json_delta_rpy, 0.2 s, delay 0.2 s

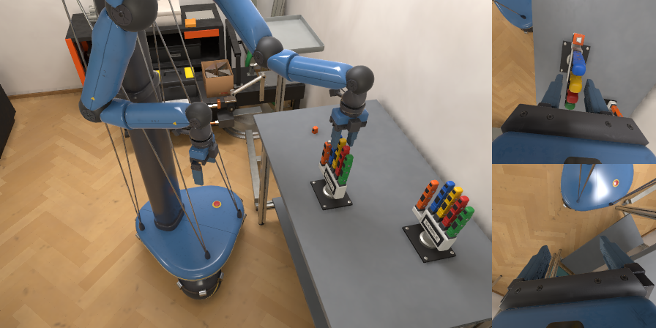R 210 -206 939, 0 0 -100, 0 100 0, 94. L 615 -53 1038, 0 0 -100, 87 49 0, 42. Base. Camera 558 -914 1770, -20 67 -72, 96 29 1

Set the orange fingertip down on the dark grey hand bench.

{"left": {"position": {"x": -1.1, "y": 9.9, "z": 17.3}, "rotation": {"roll": 0.0, "pitch": 0.0, "yaw": 1.0}}}
